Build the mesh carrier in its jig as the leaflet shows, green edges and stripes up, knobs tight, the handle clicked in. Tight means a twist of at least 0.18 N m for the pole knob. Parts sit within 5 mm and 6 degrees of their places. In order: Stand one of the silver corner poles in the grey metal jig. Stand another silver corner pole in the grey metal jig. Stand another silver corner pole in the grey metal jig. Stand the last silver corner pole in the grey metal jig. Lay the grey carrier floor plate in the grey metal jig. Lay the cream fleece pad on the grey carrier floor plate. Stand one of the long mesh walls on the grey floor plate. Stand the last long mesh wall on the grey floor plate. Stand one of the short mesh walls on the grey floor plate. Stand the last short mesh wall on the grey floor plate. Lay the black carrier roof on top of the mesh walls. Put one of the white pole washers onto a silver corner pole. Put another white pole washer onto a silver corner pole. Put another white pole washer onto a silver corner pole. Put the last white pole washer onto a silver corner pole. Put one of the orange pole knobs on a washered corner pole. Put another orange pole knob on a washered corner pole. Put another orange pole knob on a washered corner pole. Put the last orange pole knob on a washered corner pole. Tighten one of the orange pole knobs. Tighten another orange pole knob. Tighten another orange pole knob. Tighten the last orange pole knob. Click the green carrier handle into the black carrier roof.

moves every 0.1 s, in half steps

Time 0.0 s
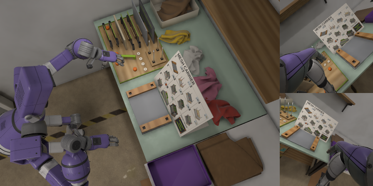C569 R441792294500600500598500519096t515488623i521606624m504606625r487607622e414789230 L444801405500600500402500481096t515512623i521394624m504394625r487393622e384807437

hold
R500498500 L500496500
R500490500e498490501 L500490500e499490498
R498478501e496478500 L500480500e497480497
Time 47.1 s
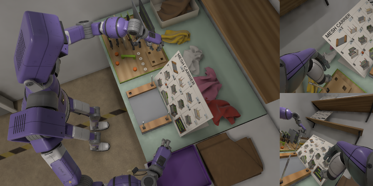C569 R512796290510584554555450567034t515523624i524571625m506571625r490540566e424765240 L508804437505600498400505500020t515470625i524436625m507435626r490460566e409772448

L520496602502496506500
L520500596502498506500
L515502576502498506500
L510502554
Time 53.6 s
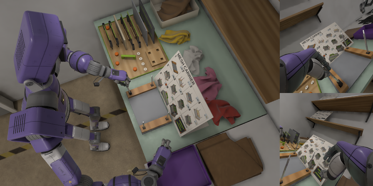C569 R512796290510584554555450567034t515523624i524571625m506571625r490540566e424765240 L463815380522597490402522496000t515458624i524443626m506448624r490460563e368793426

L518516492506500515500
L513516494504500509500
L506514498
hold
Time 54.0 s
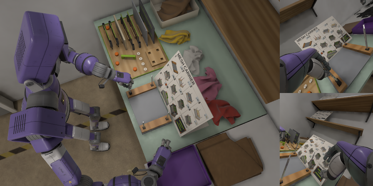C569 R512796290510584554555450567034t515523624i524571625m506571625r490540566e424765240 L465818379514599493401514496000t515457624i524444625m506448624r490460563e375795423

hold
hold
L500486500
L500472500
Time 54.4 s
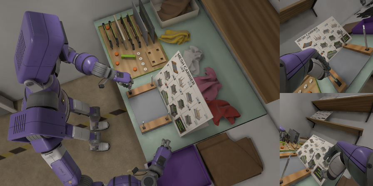C569 R512796290510584554555450567034t515523624i524571625m506571625r490540566e424765240 L465816379514599493401514496000t515457624i524444625m506448624r490460563e375795423

L496466502498500496500
L491472504496500491500
L482484510493500483500
L475496513490500478500
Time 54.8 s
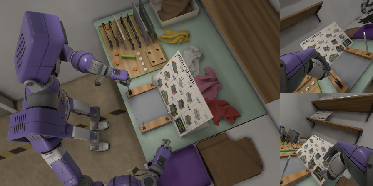C569 R512796290510584554555450567034t515523624i524571625m506571625r490540566e424765240 L463811381523597489403522495000t515457624i524444625m506448624r490460563e371793426

L473500514490500476500
L472500512490500476500
L478500510491500480500
L485502506494500485500
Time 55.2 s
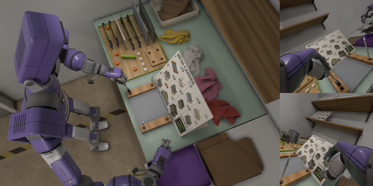C569 R512796290510584554554450567034t515523624i524571625m506571625r490540566e424765240 L458811383538591482407537493000t515457624i524444625m506448624r490460563e355787429

L493504503496500491500
L496504502
hold
hold
hold
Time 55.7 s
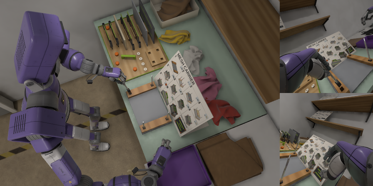C569 R512796290510584554554450567034t515523624i524571625m506571625r490540566e424765240 L458811383540590481409540493000t515457624i524444625m506448624r490460563e351785428

L502504499
L504508498
L504510498
L504508498
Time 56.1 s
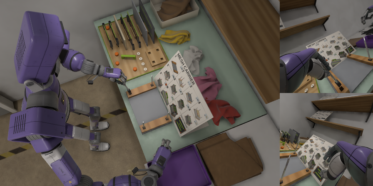C569 R512796290510584554554450567034t515523624i524571625m506571625r490540566e424765240 L458813383540590481409540493000t515457624i524444625m506448624r490460563e351786428

L502506499
L500506500
L498506501
L496506502
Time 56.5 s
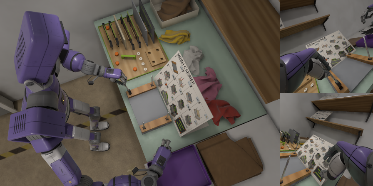C569 R512796290510584554555450567034t515523624i524571625m506571625r490540566e424765240 L458814383540590481409540493000t515457624i524444625m506448624r490460563e351786427

L494504502500502500500
L493502503
L491500504
L493500503
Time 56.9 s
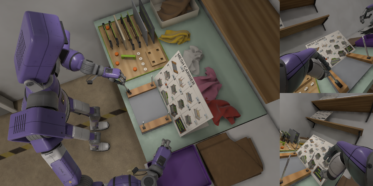C569 R512796290510584554554450567034t515523624i524571625m506571625r490540566e424765240 L456815383540590481408540494000t515457624i524444625m506448624r490460563e349785428

L500502500502500504500
L509504496503500507500
L522500490507498517500
L530500485512498523500
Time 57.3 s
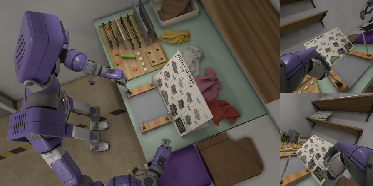C569 R512796290510584554554450567034t515523624i524571625m506571625r490540566e424765240 L459815382532593485405532494000t515457624i524444625m506448624r490460563e355787428

L533500481513500525500
L530506483512502523500e583528486
L521514489509502516500e557516491
L515518494504500509500
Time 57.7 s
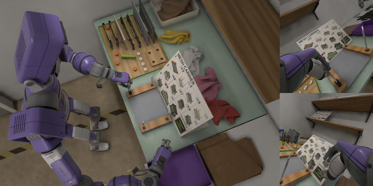C569 R512796290510584554555450567034t515523624i524571625m506571625r490540566e424765240 L464818379518598492402518497000t515457624i524444625m506448624r490460563e371794425

L507512497
L502504499501500502500
hold
hold
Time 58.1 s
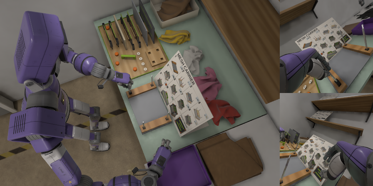C569 R512796290510584554555450567034t515523624i524571625m506571625r490540566e424765240 L465818379517598493402517497000t515457624i524444625m506448624r490460563e373794424

L500488500
L500474500
L496468502498500496500
L491472504496500491500
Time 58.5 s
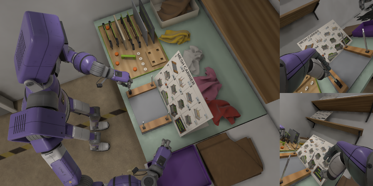C569 R512796290510584554555450567034t515523624i524571625m506571625r490540566e424765240 L464813379519598492402519497000t515457624i524444625m506448624r490460563e373794424

L484484509493500483500
L476496510490500478500
L471500513489500474500
L472500512490500476500
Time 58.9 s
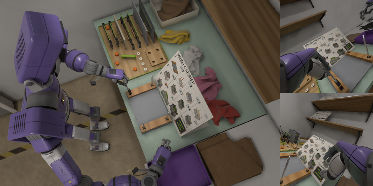C569 R512796290510584554554450567034t515523624i524571625m506571625r490540566e424765240 L460812382535593485406534495000t515457624i524444625m506448624r490460563e360789428

L478500510491500480500
L483502507494500485500
L491504504497500493500
hold
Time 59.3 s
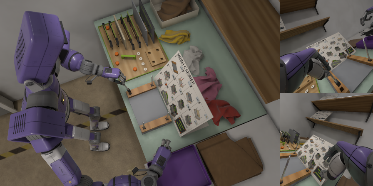C569 R512796290510584554554450567034t515523624i524571625m506571625r490540566e424765240 L457812383543589481410542494000t515457624i524444625m506448624r490460563e350785428

hold
hold
L501504497
L501508497
L501508497
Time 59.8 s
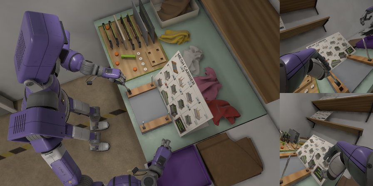C569 R512796290510584554554450567034t515523624i524571625m506571625r490540566e424765240 L457813382542589481409542494000t515457624i524444625m506448624r490460563e349785427

L499508498
L501506497
L502506499
L500506500
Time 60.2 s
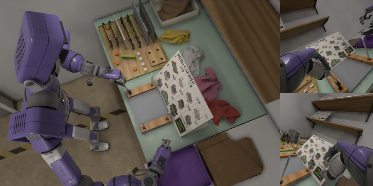C569 R512796290510584554554450567034t515523624i524571625m506571625r490540566e424765240 L457815382542589481409542494000t515457624i524444625m506448624r490460563e349786426

L498506501
L494504502
L491502504
L489502505
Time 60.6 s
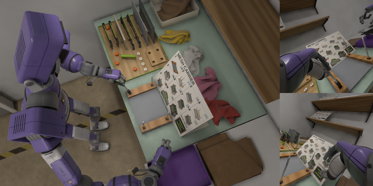C569 R512796290510584554555450567034t515523624i524571625m506571625r490540566e424765240 L456815382542589481409542494000t515457624i524444625m506448624r490460563e348785426

L493502503
L501502502501500502500
L510502498503500507500
L525500492505500517500
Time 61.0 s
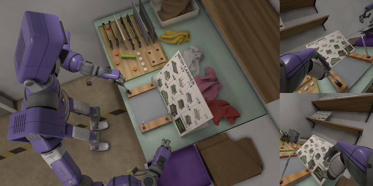C569 R512796290510584554554450567034t515523624i524571625m506571625r490540566e424765240 L456816383540590482409540494000t515457624i524444625m506448624r490460563e349785427

L538498486509500526500
L538500486511500530500e603536501
L534504488512502528500
L524512490508502518500
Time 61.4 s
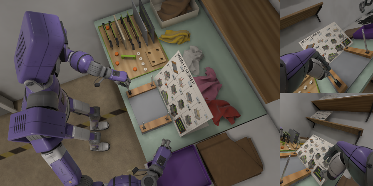C569 R512796290510584554555450567034t515523624i524571625m506571625r490540566e424765240 L463817380522597489402521496000t515457624i524444625m506448624r490460563e369792427

L515516494503500512500
L506512498
L503504501
hold
hold
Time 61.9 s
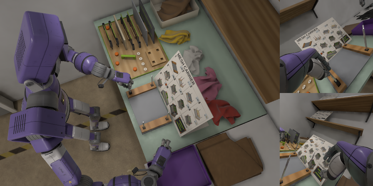C569 R512796290510584554554450567034t515523624i524571625m506571625r490540566e424765240 L465819379517598491401516497000t515457624i524444625m506448624r490460563e373794426

L500488500
L500474500
L498468501498500496500
L493472503496500491500
